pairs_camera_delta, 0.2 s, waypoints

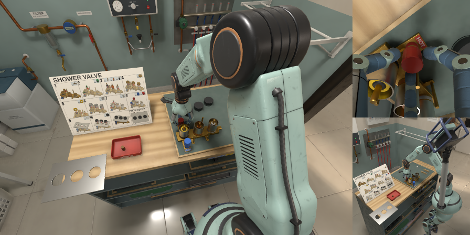R 24 16 750, 0 63 78, 77 -50 39, 37, tips 0 -26 146, 25 14 147, -22 11 146. Base. Head -17 52. Camera 669, 0 -62 -78

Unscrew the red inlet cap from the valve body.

position x=+0 y=+0 z=+0 rotation rx=-0.1 ry=+0.0 rz=+0.0 grip=+4 thumb thumb_x=+0 thumb_y=-1 thumb_z=+1 index index_x=-1 index_y=+0 index_z=+0 middle middle_x=-5 middle_y=+6 middle_z=+0 | base forward=+0 left=+0 turn_left=+0.0
